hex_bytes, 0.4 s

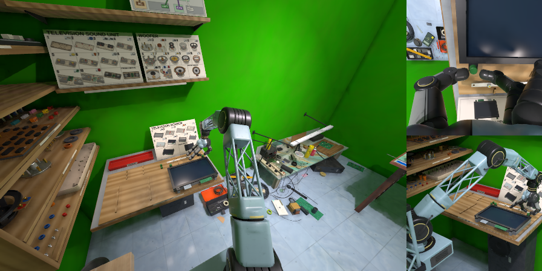R -5 769 899, -8 100 -4, -91 -9 -40, 20, tips 0 -23 158, 30 124 157, 0 21 160, -30 125 157. Base. Camera 838, 0 54 84, 100 0 0

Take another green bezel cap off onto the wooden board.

7FF7F980B800800800EC180083E7FF8008008008007BD7FD800800800800800800
